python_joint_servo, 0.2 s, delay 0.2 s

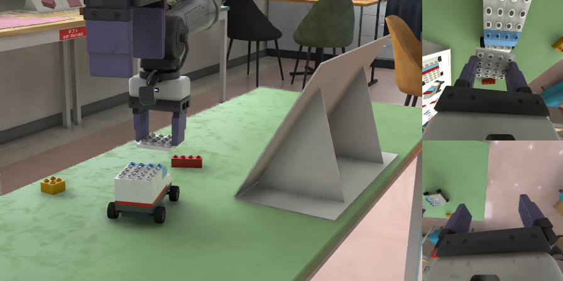R joints 27 61 -17 123 73 -114 41, 401 -382 1044, 0 0 -100, 0 -100 0, 94. L joints 53 33 -99 123 48 -84 -1, 297 88 821, 0 0 -100, -99 11 0, 57. Torso joints 393. Base. Camera 602 -986 1151, -19 94 -29, 98 20 2
right.servo_j([0.472, 1.056, -0.305, 2.146, 1.282, -1.992, 0.713])
right.gripper.move(0.094)
left.servo_j([0.930, 0.571, -1.730, 2.145, 0.842, -1.468, -0.024])
left.gripper.move(0.057)
torso.move(0.393)
base.move(0.000, 0.000, 0.000)

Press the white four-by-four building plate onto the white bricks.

right.servo_j([0.473, 1.055, -0.304, 2.148, 1.284, -1.992, 0.715])
left.servo_j([0.886, 0.357, -1.698, 2.036, 0.834, -1.551, 0.151])
left.gripper.move(0.046)
